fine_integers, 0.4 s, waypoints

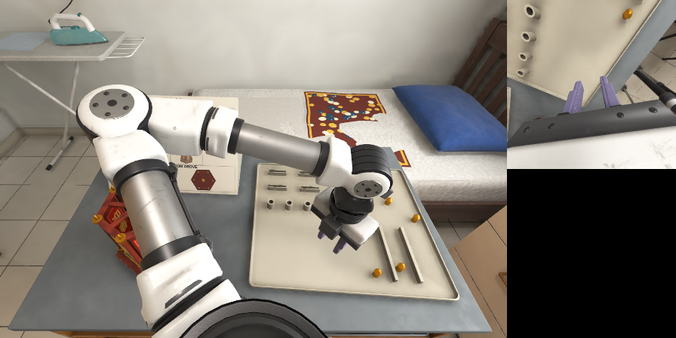R 504 -167 145, 1 1 -100, -78 -63 -1, 32. Base. Head 0 47. Camera 250 0 646, 68 0 -73, 0 -100 0
50363,-16713,14508,-28247,13538,-34,3243,0,0,0,11,8216

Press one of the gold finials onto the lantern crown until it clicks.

48316,-29665,8901,-27313,15463,-155,3243,-12,1,0,2,8216
